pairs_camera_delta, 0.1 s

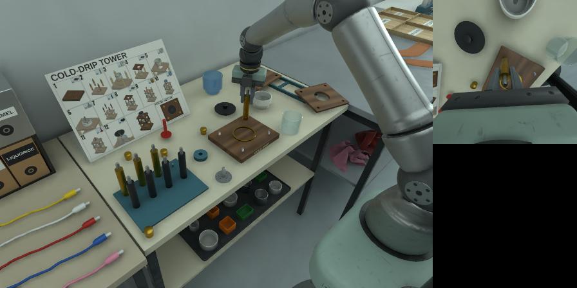R 111 -161 1055, 0 75 67, 96 19 -21, 21. Base. Camera 690, 1 -75 -66

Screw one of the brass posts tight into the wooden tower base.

position x=+0 y=+0 z=+1 rotation rx=+0.3 ry=+19.8 rz=+17.9 grip=-6 | base forward=+0 left=+0 turn_left=+0.0
